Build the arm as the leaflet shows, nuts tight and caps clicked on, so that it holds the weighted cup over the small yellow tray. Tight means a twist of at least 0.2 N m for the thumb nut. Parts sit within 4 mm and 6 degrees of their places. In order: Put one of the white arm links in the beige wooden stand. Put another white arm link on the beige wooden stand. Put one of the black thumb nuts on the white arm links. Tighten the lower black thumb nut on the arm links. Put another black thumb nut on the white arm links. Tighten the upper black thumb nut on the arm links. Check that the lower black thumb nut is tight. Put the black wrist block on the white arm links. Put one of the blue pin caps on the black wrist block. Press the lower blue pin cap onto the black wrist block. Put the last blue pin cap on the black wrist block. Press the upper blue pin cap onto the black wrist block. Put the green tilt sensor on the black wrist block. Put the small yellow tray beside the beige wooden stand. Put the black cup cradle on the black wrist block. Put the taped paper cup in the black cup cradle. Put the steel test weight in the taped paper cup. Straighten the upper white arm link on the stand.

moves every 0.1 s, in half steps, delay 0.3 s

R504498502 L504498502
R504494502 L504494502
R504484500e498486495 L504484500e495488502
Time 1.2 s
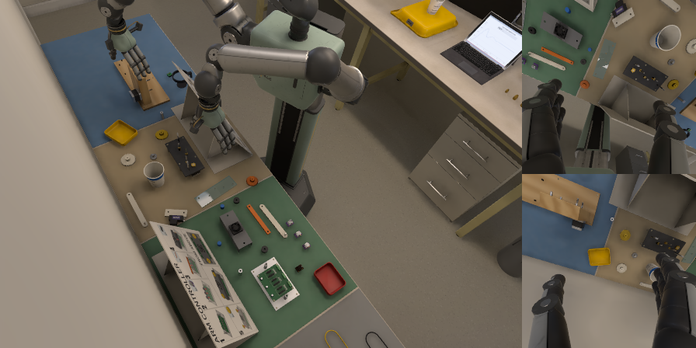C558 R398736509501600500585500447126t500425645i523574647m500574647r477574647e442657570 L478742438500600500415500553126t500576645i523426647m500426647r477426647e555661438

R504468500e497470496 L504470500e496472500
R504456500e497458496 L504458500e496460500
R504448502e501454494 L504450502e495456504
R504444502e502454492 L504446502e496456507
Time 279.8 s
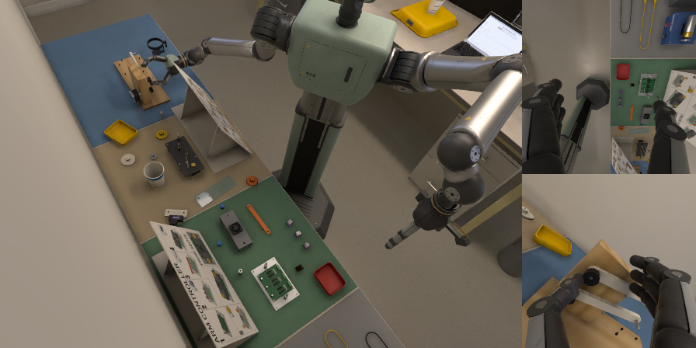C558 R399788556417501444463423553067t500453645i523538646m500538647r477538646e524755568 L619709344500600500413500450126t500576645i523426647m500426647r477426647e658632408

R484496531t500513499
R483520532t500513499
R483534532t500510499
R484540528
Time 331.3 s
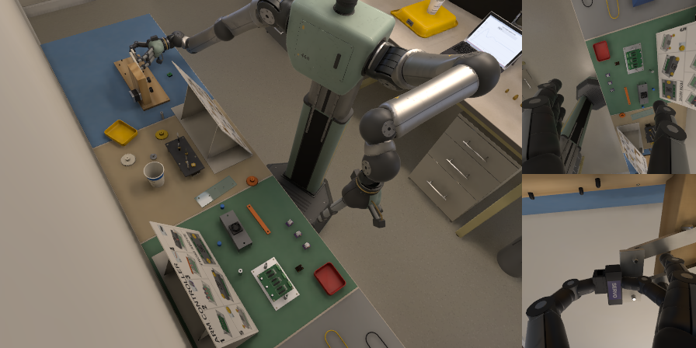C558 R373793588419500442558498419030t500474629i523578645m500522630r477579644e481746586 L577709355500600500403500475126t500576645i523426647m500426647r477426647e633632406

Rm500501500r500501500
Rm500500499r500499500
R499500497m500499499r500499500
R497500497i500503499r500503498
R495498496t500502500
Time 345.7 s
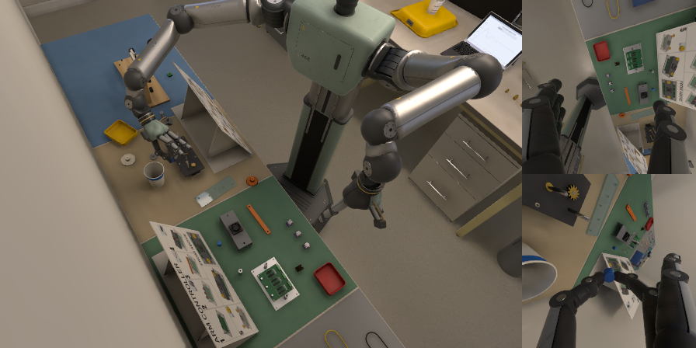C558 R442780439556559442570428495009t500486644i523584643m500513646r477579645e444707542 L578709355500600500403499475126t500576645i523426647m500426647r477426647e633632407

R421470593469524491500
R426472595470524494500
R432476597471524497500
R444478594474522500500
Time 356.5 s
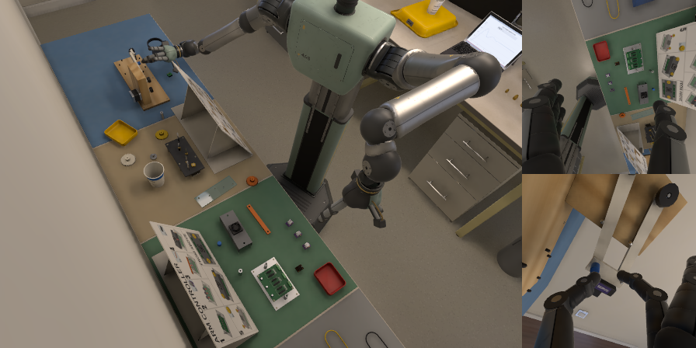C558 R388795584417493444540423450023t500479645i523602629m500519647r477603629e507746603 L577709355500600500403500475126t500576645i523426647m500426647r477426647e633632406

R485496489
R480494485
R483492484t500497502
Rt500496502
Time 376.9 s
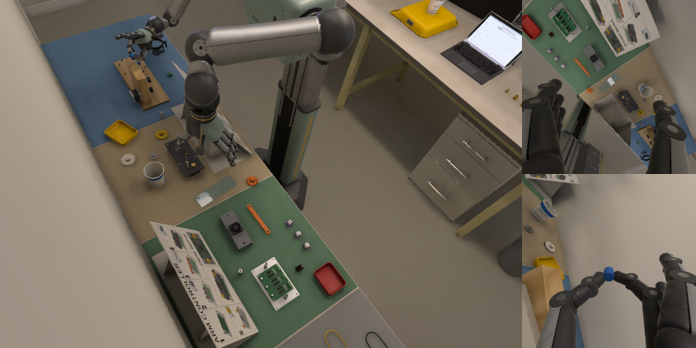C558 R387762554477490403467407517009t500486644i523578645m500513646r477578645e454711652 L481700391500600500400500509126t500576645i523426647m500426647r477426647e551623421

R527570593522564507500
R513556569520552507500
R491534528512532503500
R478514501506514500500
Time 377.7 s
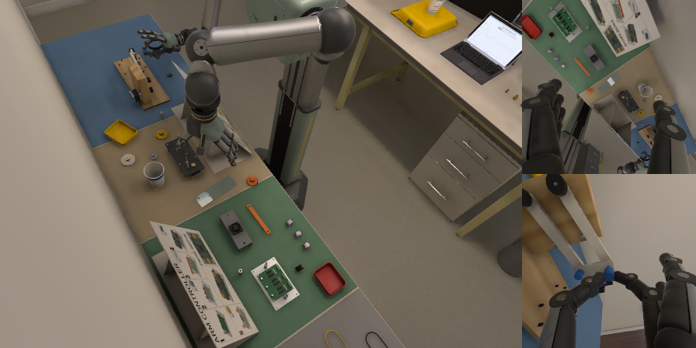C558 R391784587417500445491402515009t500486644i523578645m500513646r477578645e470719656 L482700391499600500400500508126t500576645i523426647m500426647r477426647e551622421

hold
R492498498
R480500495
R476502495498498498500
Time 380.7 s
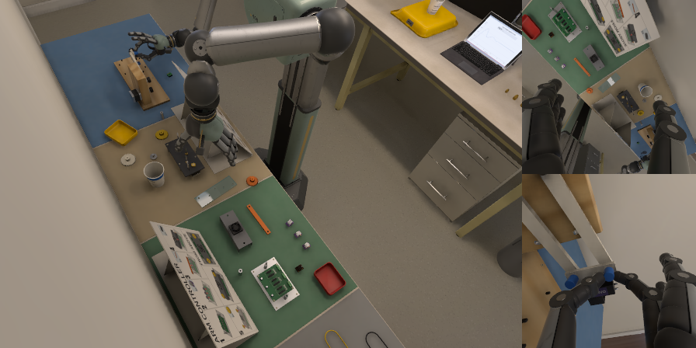C558 R382785584417500444489402515009t500486644i523578645m500513646r477578645e467721653 L481700391500600500400500509126t500576645i523426647m500426647r477426647e551622421

Rt500501500m500499500
Rt500499500m500501500
hold
Rt500499500m500500499
Rt500499500
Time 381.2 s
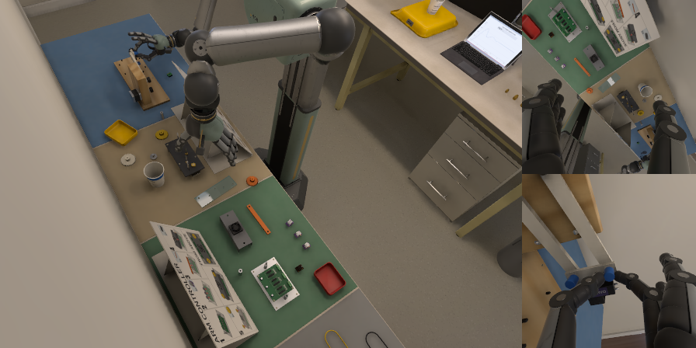C558 R382785584417500444489402515012t500485645i523578645m500515647r477578645e467721653 L481700391500600500400500509126t500576645i523426647m500426647r477426647e551622421

Rt500496500m500503500
Rt500496499m500503500
hold
Rt500498500i500511494r500511494
R502498500i500514492r500514492
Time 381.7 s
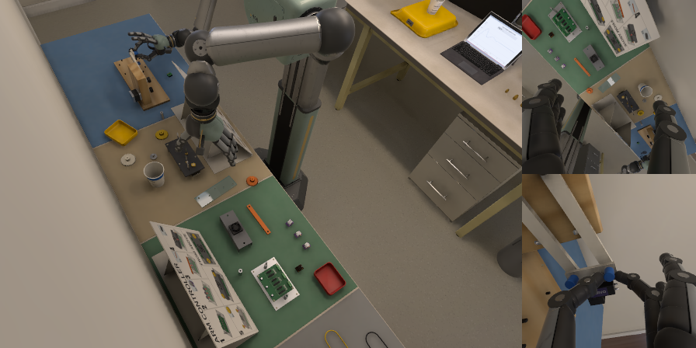C558 R382785584417500444489402515015t500483645i523578645m500516646r477578645e467721653 L481700391500600500400500508126t500576645i523426647m500426647r477426647e551622421

Ri500514492r500514492
Ri500513491m500501501r500512492
Ri500512491r500510493
Rr500508494
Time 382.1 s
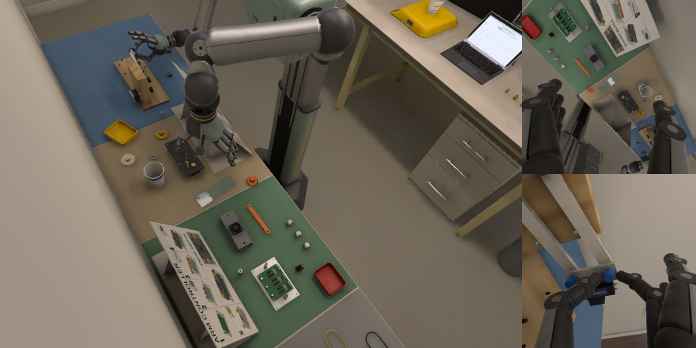C558 R382785584417500444489402515020t500480644i523585641m500518646r477586641e467721653 L481700391500600500400500509126t500576645i523426647m500426647r477426647e551622421

R508498504i500506495r500506495
R517498511
R521492513
R517486511
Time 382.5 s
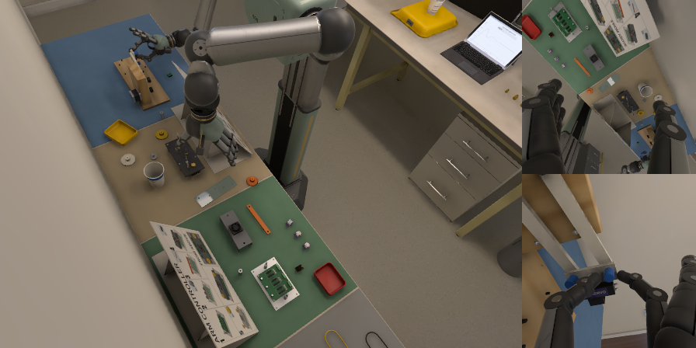C558 R382785584417500444489402515022t500480644i523600632m500519647r477599632e467721653 L481700391500600500400500509126t500576645i523426647m500426647r477426647e551622421

R510478508
R504472506
R500476502
R496488498
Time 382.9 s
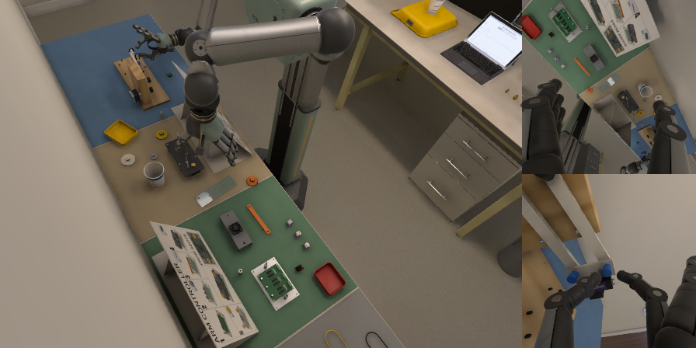C558 R385784586417500444489402515022t500480644i523602629m500519647r477602629e468719655 L481700391500600500400500509126t500576645i523426647m500426647r477426647e551622421

R494496496
R494498494
R488496491t500499501
R483496487
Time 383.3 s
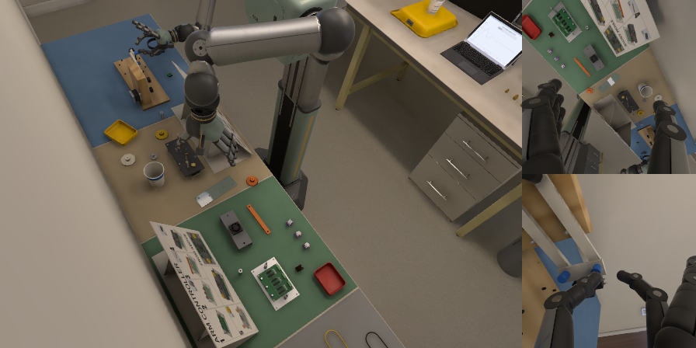C558 R384780587417501444489402515022t500480644i523602629m500519647r477602629e466715656 L481700391500600500400500508126t500576645i523426647m500426647r477426647e551622421

R481494485
R483494487t500497502
R486492491t500495503
R496492498
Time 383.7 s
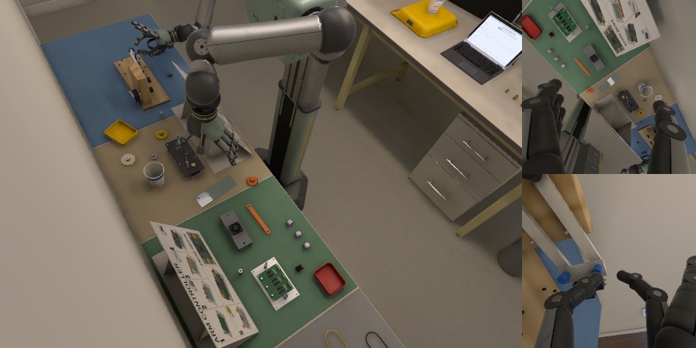C558 R384780586417501444488402515020t500481644i523602629m500519647r477602629e466715656 L482700392499600500400499509126t500576645i523426647m500426647r477426647e550622421

R504492502t500494503
R512496507
R514496507t500495502
Rt500498501
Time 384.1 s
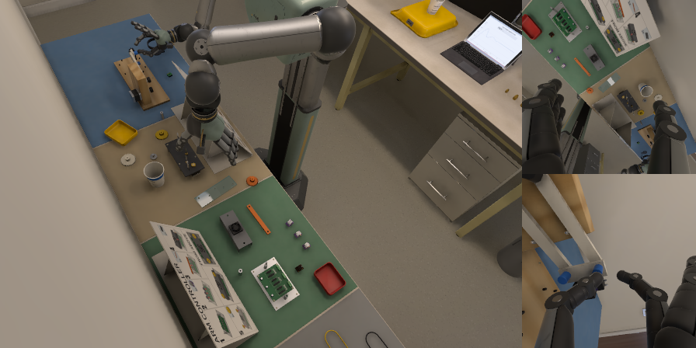C558 R384780586417502444488402515020t500481644i523602629m500519647r477602629e466715656 L482700392499600500400500509126t500576645i523426647m500426647r477426647e550623421

Rt500501499
R504498502t500502499
hold
hold
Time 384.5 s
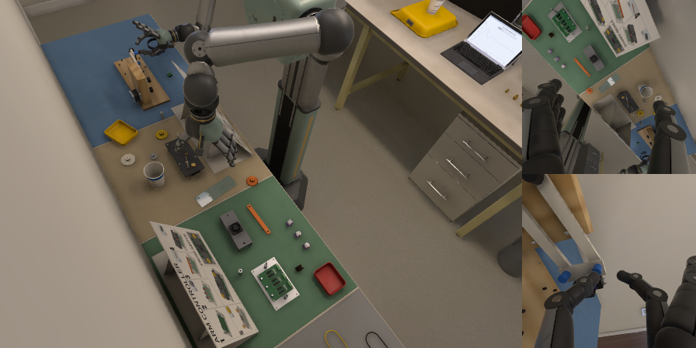C558 R385779587417501444489402515025t500477646i523602629m500519647r477602629e466714657 L481700391500600500400500508126t500576645i523426647m500426647r477426647e551622421

R521498513
R539498524
R533500520
hold
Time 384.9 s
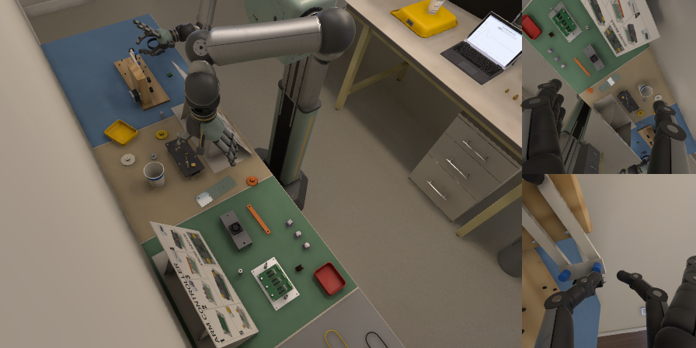C558 R385779587417500444489402515023t500478645i523602629m500519647r477602629e467715657 L481700391500600500400500508126t500576645i523426647m500426647r477426647e551622421

hold
hold
hold
Rt500493502m500508502
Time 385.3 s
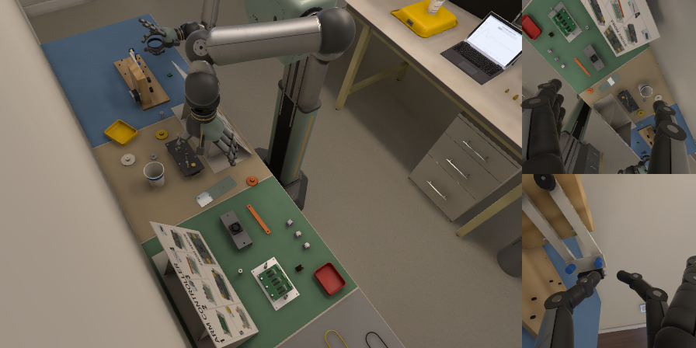C558 R391780591417500444489402515023t500478645i523602629m500519647r477602629e468713658 L482700392499600500400500509126t500576645i523426647m500426647r477426647e551622421

Rt500475505m500526504
Rt500460503m500541502
Rt500454498m500543498
Rt500467496m500533495
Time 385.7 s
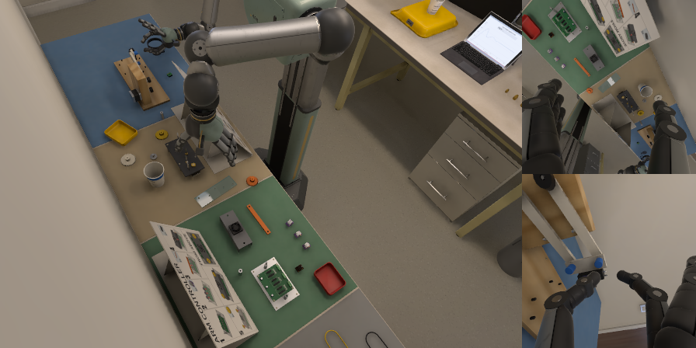C558 R390780591417500444489402515025t500478646i523602629m500520647r477602629e468713658 L481700391500600500400500509126t500576645i523426647m500426647r477426647e551622421

Rm500519496
Rt500488497
Rt500492497
Rt500496499
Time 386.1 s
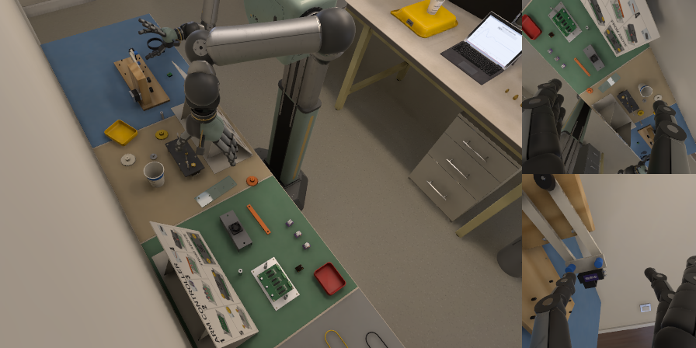C558 R391780591417500444489402515112t500435648i523602629m500565649r477602629e468713658 L481700391500600500400500508126t500576645i523426647m500426647r477426647e551622421

R506500494502496498500t500501499m500498500
R524514459511478489500t500505500m500494500
R542528422523458479500t500508500m500491500
R551532402531448480500t500510500m500490500
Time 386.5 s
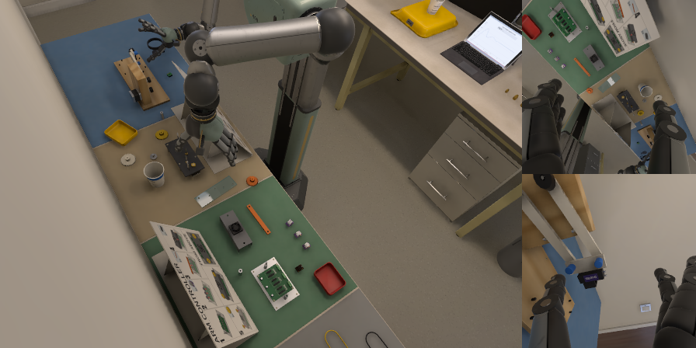C558 R391780591417500444489402515126t500425645i523602629m500574647r477602629e468713658 L481700391500600500400500509126t500576645i523426647m500426647r477426647e551622421

R553530399535446488500t500510500m500490500
R553530397540444498500t500508499m500490499
R551530398546440508500t500507499m500489499
R540528412551440517500t500506499m500489500
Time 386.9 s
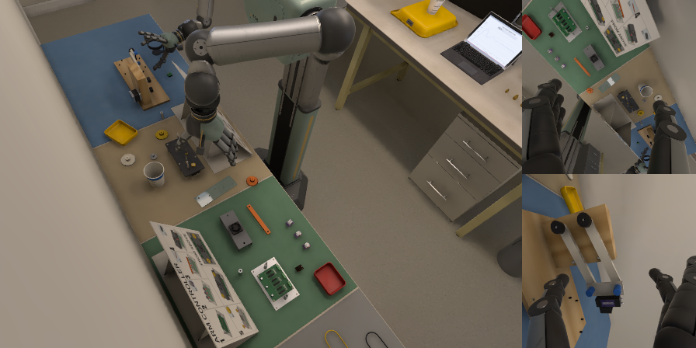C558 R398785576435518427477403497115t500432646i523602629m500565647r477602629e460704658 L481700391500600500400500508126t500576645i523426647m500426647r477426647e551622421

R529528433557442521500t500506499m500489500
R518528463563444523500t500507500m500489496
R504526492565446525500t500508500m500488491
R495520528567448521500t500509500m500489487
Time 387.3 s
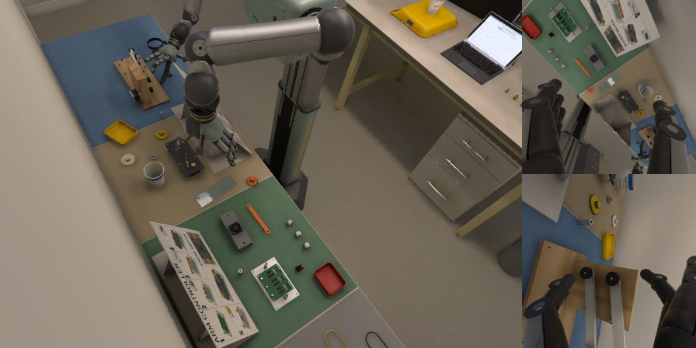C558 R409793554467543416491410458093t500441645i523602629m500552646r477602629e453699655 L481700391500600500400500509126t500576645i523426647m500426647r477426647e551622421

R487514561569452515500t500509498m500490488
R485506591568454509500t500509495m500490492
R489500610564456503500t500509492m500490497
R494494620562460501500t500509489m500497499
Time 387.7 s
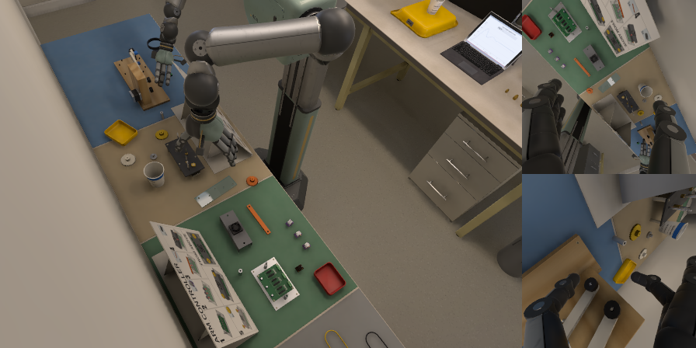C558 R411799551485571431525435428073t500448645i523602629m500539641r477602629e447697652 L481700391500600500400500509126t500576645i523426647m500426647r477426647e551622421

R502498616556464499500t500510488m500497500
R509526595546472498500t500510491m500498500
R513556569536480500500t500509495
R512566537520490501500t500507499
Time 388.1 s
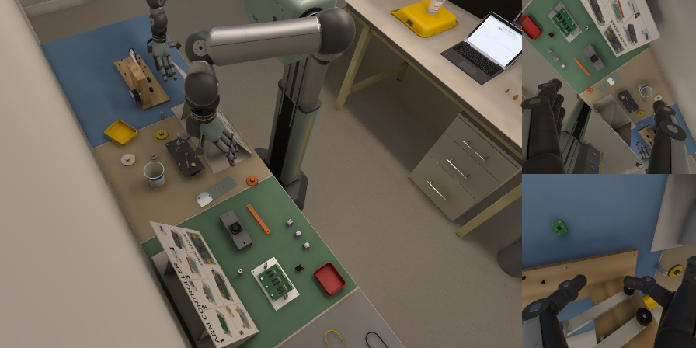C558 R408801572497595469556476420050t500459640i523602629m500527631r477602629e444694650 L481700391500600500400500509126t500576645i523426647m500426647r477426647e551622421

R505558512t500497503i500499501m500495498r500499501
R504534500t500503501i500501500m500499500r500501500
R504510498
Rm500502501
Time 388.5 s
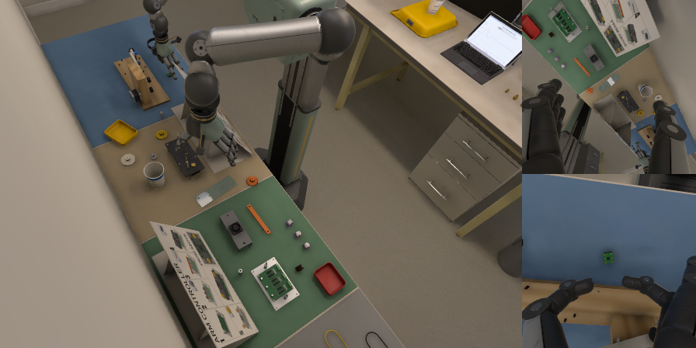C558 R410811591500600499571499429035t500472628i523602629m500524631r477602629e443701647 L481700391500600500400500508126t500576645i523426647m500426647r477426647e551622421

Rt500502499
Rm500501500
R506506502500498500500
R510514502500494500500
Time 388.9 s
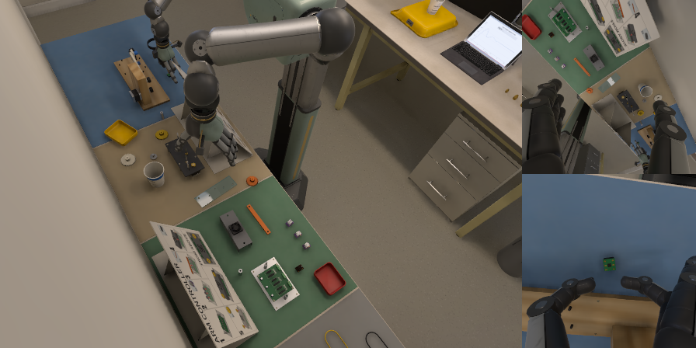C558 R410815592500600500571500429032t500473630i523603629m500523631r477603629e443705646 L481700391500600500400500509126t500576645i523426647m500426647r477426647e551622421

R512520503500492500500
R510524502500494500500
R508526500
R504524500
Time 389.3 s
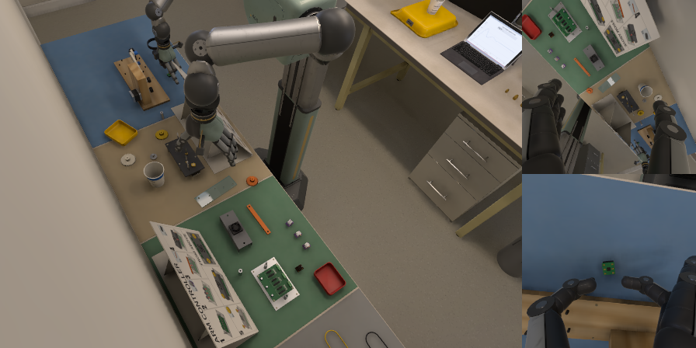C558 R411817592500600500572500431032t500474629i523602630m500524631r477601630e443705646 L481700391500600500400500509126t500576645i523426647m500426647r477426647e551622421

R502518500
R502514500
hold
hold
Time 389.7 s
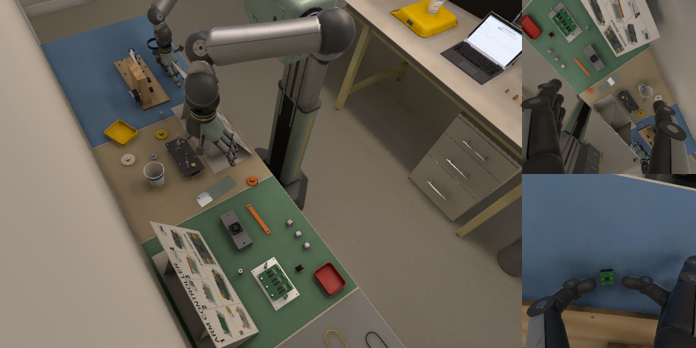C558 R412823592500600500574500432032t500474629i523602630m500524631r477601630e444708645 L481700391500600500400500509126t500576645i523426647m500426647r477426647e551622421

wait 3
R502500502
R500504502
R502504500
R502504500
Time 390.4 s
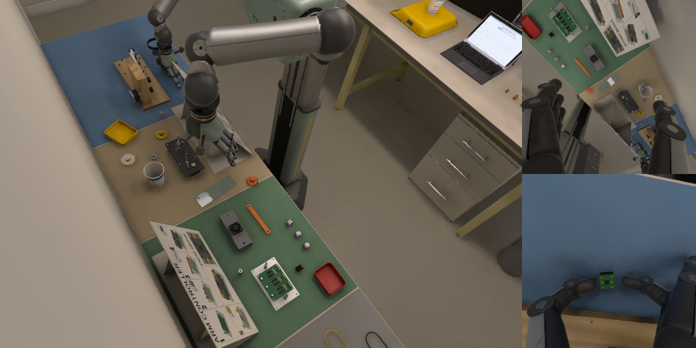C558 R412824592500600500574500432032t500474629i523602630m500524631r477601630e444710644 L481700391500600500400500509126t500576645i523426647m500426647r477426647e551622421

R502506500
R502506500
R502498500
hold
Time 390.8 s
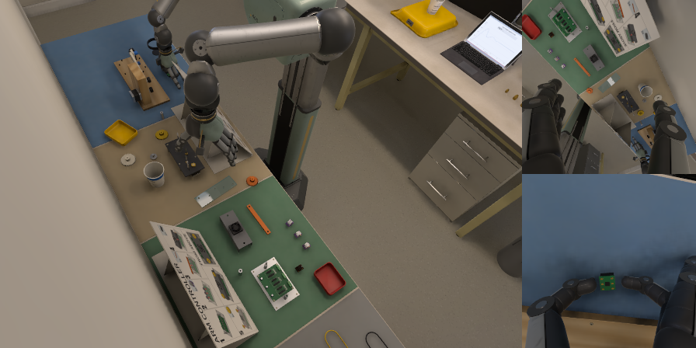C558 R411826592500600500574500432032t500474629i523602630m500524631r477601630e444710644 L481700391500600500400500509126t500576645i523426647m500426647r477426647e551622421

Rr500502498
hold
hold
hold
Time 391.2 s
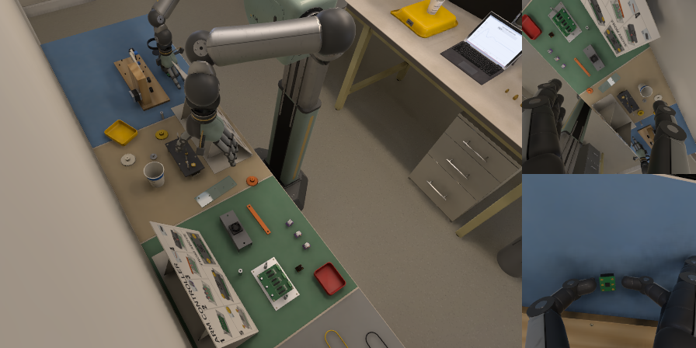C558 R411826592500600500574500432032t500474629i523602630m500524630r477601630e444711644 L481700391500600500400500509126t500576645i523426647m500426647r477426647e551622421

Rt500501500m500499500r500501499
Rt500505500m500495500
hold
Rm500495500
R504498502t500503500m500495500
Rm500495500
